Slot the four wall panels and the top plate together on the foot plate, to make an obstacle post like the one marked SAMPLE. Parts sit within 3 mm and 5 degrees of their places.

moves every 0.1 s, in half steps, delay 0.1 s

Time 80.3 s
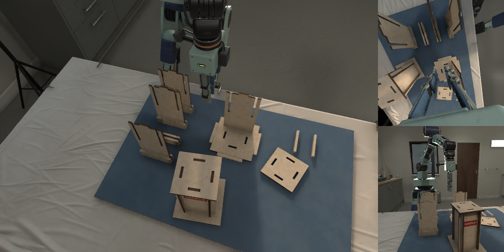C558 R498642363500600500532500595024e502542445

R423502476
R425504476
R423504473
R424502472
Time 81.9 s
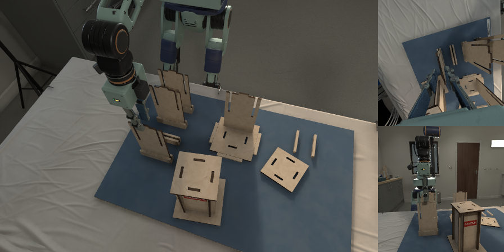C558 R454646345500600500532500595024e478564430

R500516500
R500526500
R500534500
R500536500
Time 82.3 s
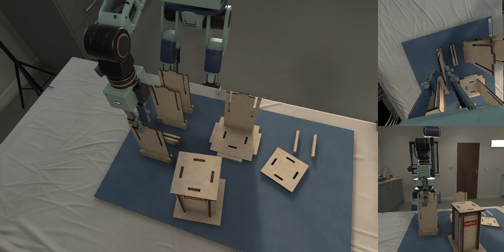C558 R454650345500600500532500595024e478566429

R500536500
R502528499
R502518499
R501510502
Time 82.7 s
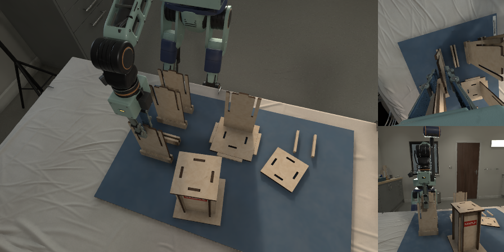C558 R454657345500600500532500595024e478568429

hold
hold
R500500500500500500476
hold
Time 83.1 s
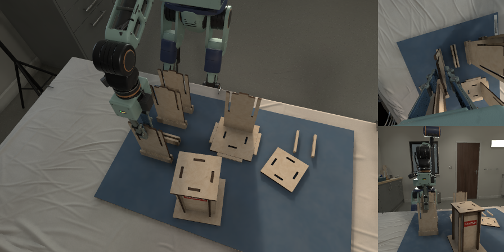C558 R454658345500600500532500595024e478568429

hold
hold
hold
hold
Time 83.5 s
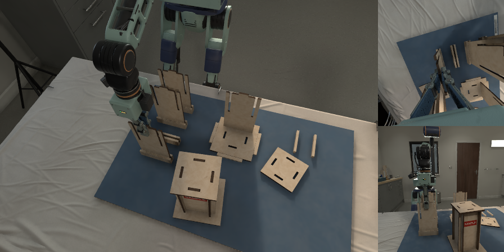C558 R454658345500600500532500595005e478568429

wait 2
R500492500
R500484500
R500474500
R499466498
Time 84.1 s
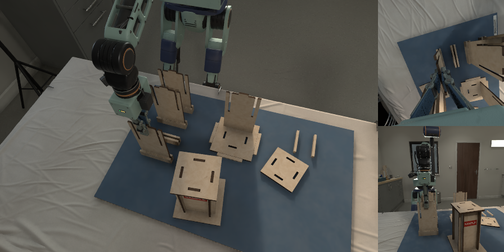C558 R454655345500600500532500595005e478567429

R499464498
R499464498
R500472500
R503478500
